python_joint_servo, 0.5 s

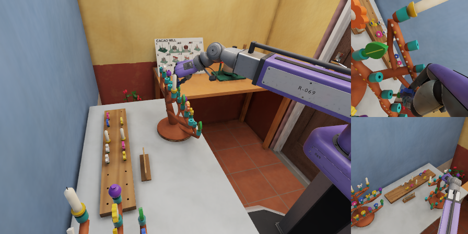R joints 53 93 63 25 -47 -77, 503 -525 1068, 9 -54 -84, 100 6 7, 0, tips 15 41 122, 16 61 122, 7 33 71, -8 29 64, -17 31 56. Torso joints 710. Base. Camera 683 267 1468, -17 -78 -60, -98 18 4
arm.servo_j([0.931, 1.619, 0.063, 0.431, -0.813, -1.338])
arm.gripper.move(0.000)
arm.move_thumb(0.015, 0.041, 0.122)
arm.move_index(0.016, 0.061, 0.122)
arm.move_middle(0.007, 0.033, 0.071)
arm.move_ring(-0.008, 0.029, 0.064)
arm.move_little(-0.017, 0.031, 0.056)
torso.move(0.710)
base.move(0.000, 0.000, 0.000)

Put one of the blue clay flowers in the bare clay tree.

arm.servo_j([0.930, 1.594, 0.063, 0.440, -0.790, -1.351])
arm.move_thumb(0.017, 0.056, 0.116)
arm.move_index(0.018, 0.047, 0.118)
arm.move_ring(-0.008, 0.029, 0.063)
arm.move_little(-0.017, 0.031, 0.057)
